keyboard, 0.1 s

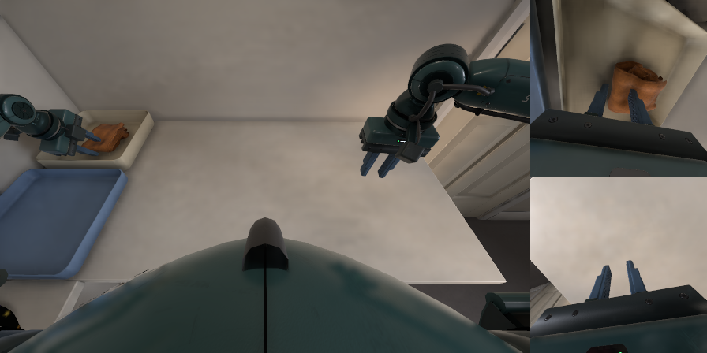R 241 338 286, 0 100 0, -99 0 14, 28. L -522 419 451, 0 89 45, 1 -45 89, 36. Base. Head 0 52. Camera 1252, 0 78 62, 100 0 0

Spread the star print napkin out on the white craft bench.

L> r6 s6
